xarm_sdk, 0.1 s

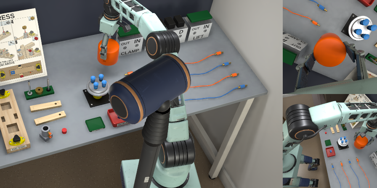R 624 150 1014, 0 0 -100, -85 52 0, 88. Base. Camera -798 423 2427, 62 -20 -76, -17 -98 12
arm.set_servo_cartesian([623.6, 149.9, 1013.8, -180.0, 0.2, -121.5])
arm.set_gripper_position(544)
base.move(0.0, 0.0, 0.0)

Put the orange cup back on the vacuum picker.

arm.set_servo_cartesian([589.8, 163.4, 1041.8, -180.1, 0.0, -121.5])
arm.set_gripper_position(484)
base.move(0.0, -0.1, 0.0)
